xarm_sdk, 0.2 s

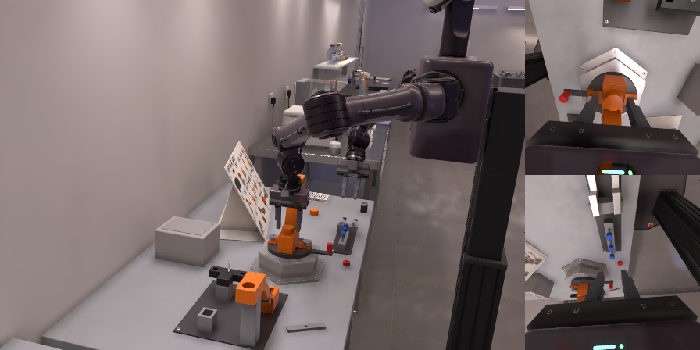R 326 -148 975, -4 57 -82, -100 -8 -1, 31. L 444 171 958, 1 -14 -99, 100 9 0, 50. Base. Camera 43 1473 1525, 34 -90 -29, -93 -36 4
right.set_servo_cartesian([326.4, -148.4, 975.2, -179.5, 34.6, -84.9])
right.set_gripper_position(237)
left.set_servo_cartesian([444.0, 171.2, 958.3, 179.9, 7.9, 95.2])
left.set_gripper_position(390)
base.move(0.0, 0.0, 0.0)

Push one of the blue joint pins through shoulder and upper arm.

right.set_servo_cartesian([325.5, -140.1, 964.5, -179.5, 34.6, -84.9])
left.set_servo_cartesian([441.7, 177.4, 981.5, 179.7, 8.4, 95.2])
left.set_gripper_position(428)
base.move(0.0, -0.1, 0.0)
